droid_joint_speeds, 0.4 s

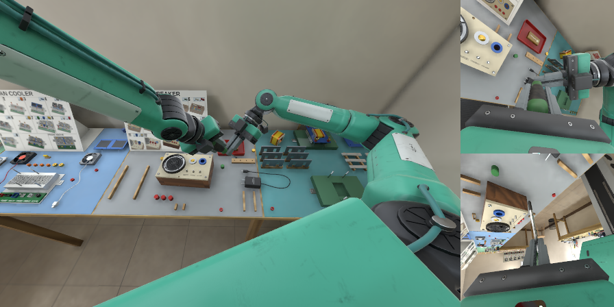R joints 68 58 -69 113 125 -69 -64, 475 -148 206, -26 74 -62, -94 -33 0, 5. L joints 144 -1 -136 119 116 -4 94, 466 -111 253, 23 -53 -81, -8 -84 53, 29. Torso joints 625. Base. Head -20 49. Camera 128 -29 611, 62 -23 -75, -34 -94 0

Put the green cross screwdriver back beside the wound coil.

[0.00, 0.00, 0.00, 0.00, 0.00, 0.00, 0.00, 1.00, 0.00, 0.01, 0.00, 0.01, 0.00, 0.01, 0.00, 0.52, 0.000, 0.000, 0.000, 0.000, 0.00, 0.00]
